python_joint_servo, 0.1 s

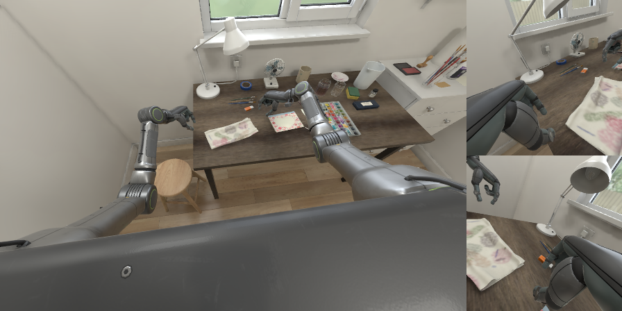R joints 41 24 51 66 -64 -51, 805 -285 70, 7 28 -96, 74 63 24, 25, tips 18 26 148, 18 86 149, 8 52 88, -12 48 78, -25 47 71. L joints 29 8 83 32 -69 1, 739 134 84, 0 -39 -92, -96 24 -10, 18, tips 18 -31 148, 18 -81 149, 8 -52 88, -12 -48 78, -25 -46 71. Torso joints 765. Camera 126 -9 728, 51 -7 -86, -13 -99 0
right.servo_j([0.715, 0.411, 0.882, 1.158, -1.118, -0.889])
right.gripper.move(0.025)
right.move_thumb(0.018, 0.026, 0.148)
right.move_index(0.018, 0.086, 0.149)
right.move_middle(0.008, 0.052, 0.088)
right.move_ring(-0.012, 0.048, 0.078)
right.move_little(-0.025, 0.047, 0.071)
left.servo_j([0.513, 0.132, 1.456, 0.566, -1.208, 0.010])
left.gripper.move(0.018)
left.move_thumb(0.018, -0.031, 0.148)
left.move_index(0.018, -0.081, 0.149)
left.move_middle(0.008, -0.052, 0.088)
left.move_ring(-0.012, -0.048, 0.078)
left.move_little(-0.025, -0.046, 0.071)
torso.move(0.765)

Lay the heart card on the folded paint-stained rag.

right.servo_j([0.593, 0.468, 1.159, 1.005, -1.151, -0.562])
right.gripper.move(0.034)
right.move_thumb(0.018, 0.020, 0.148)
right.move_index(0.017, 0.091, 0.149)
left.servo_j([0.513, 0.131, 1.457, 0.564, -1.208, 0.011])
left.move_index(0.018, -0.080, 0.149)
left.move_ring(-0.012, -0.048, 0.079)
left.move_little(-0.024, -0.046, 0.071)
